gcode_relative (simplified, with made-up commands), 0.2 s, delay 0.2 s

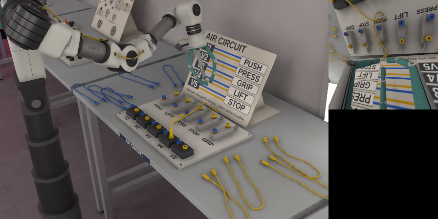R 675 -18 132, 8 -26 -96, 49 85 -19, 23, tips 0 -18 199, 15 9 199, -16 9 199. Base. Camera -86 -1457 902, 32 82 -48, 91 -40 -7

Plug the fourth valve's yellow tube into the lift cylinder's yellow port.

G91 G1 X1.5 Y-0.2 Z-2.8 A2.8 B-1.2 C-4.7 S23.3
